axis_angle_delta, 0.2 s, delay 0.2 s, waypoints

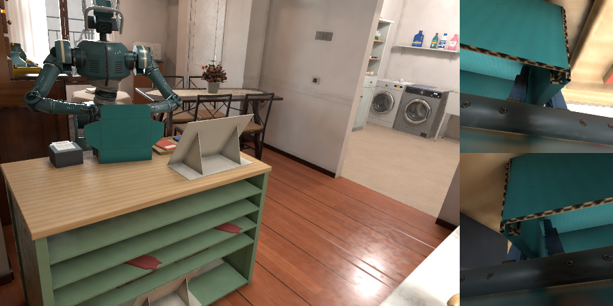R 505 -108 30, 48 -2 -88, 3 100 -1, 24. L 513 135 29, 47 -2 -88, 3 100 -1, 24. Base. Camera 2098 -286 663, -81 47 -36, 47 88 10

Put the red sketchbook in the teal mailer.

right position: 1.0 -0.7 8.1; rotation: -0.13 -0.98 -0.14 0.4; gripper: 2.8
left position: 0.0 1.3 7.9; rotation: -0.07 -0.80 0.59 0.4; gripper: 4.4
base: -0.1 0.0 0.0
